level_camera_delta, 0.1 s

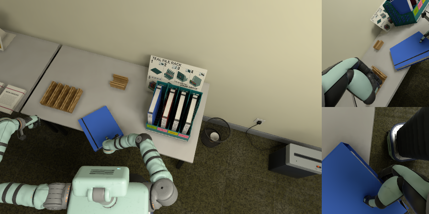R -300 1503 457, -48 49 73, 27 87 -41, 32, tips 13 17 104, 18 62 104, 3 61 105. L -645 1211 450, 0 100 0, -51 0 -86, 0, tips 18 -37 67, 15 -40 105, 6 -37 62. Base. Camera 1523, 5 90 43, 100 -5 0

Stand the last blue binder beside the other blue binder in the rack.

R501497499499500499485t503529490i499484496m500491498 L500500500t500500501i500500500m500500500 B500500500
